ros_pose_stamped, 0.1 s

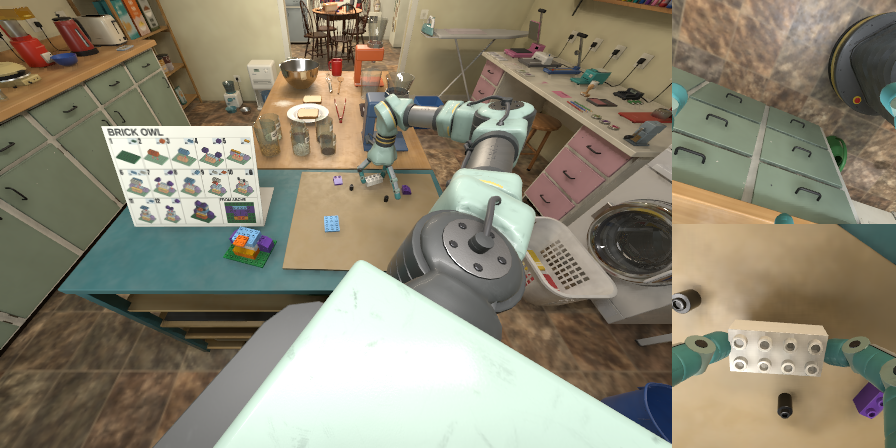R 321 -662 916, 0 0 -100, -83 -55 0, 115, tips 0 -48 145, 32 19 146, -96 56 128. L 358 427 1096, 0 0 -100, 0 -100 0, 142, tips 0 82 147, 71 -41 147, -71 -41 147. Base. Head -54 50. Camera 69 -63 1432, 38 -52 -77, -81 -59 0
right_pose: {position: {x: 0.3207, y: -0.6622, z: 0.9156}, orientation: {x: -0.881, y: 0.473, z: -0.001, w: 0.001}}
right_gripper: {position: 0.1150}
right_thumb: {thumb_x: 0.0000, thumb_y: -0.0481, thumb_z: 0.1446}
right_index: {index_x: 0.0315, index_y: 0.0194, index_z: 0.1463}
right_middle: {middle_x: -0.0964, middle_y: 0.0558, middle_z: 0.1277}
left_pose: {position: {x: 0.3584, y: 0.4272, z: 1.0955}, orientation: {x: -1.000, y: 0.000, z: 0.001, w: 0.000}}
left_gripper: {position: 0.1421}
left_thumb: {thumb_x: 0.0000, thumb_y: 0.0820, thumb_z: 0.1466}
left_index: {index_x: 0.0711, index_y: -0.0411, index_z: 0.1465}
left_middle: {middle_x: -0.0711, middle_y: -0.0410, middle_z: 0.1465}
base: {forward: 0.0000, left: 0.0000, turn_left: 0.000}
head: {pan: -0.941, tilt: 0.873}

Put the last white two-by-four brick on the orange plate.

right_pose: {position: {x: 0.3205, y: -0.6612, z: 0.9275}, orientation: {x: -0.881, y: 0.472, z: 0.000, w: 0.001}}
right_gripper: {position: 0.1001}
right_thumb: {thumb_x: 0.0000, thumb_y: -0.0383, thumb_z: 0.1434}
right_index: {index_x: 0.0246, index_y: 0.0085, index_z: 0.1432}
right_middle: {middle_x: -0.0972, middle_y: 0.0563, middle_z: 0.1270}
left_pose: {position: {x: 0.3585, y: 0.4273, z: 1.0955}, orientation: {x: -1.000, y: 0.000, z: 0.001, w: -0.001}}
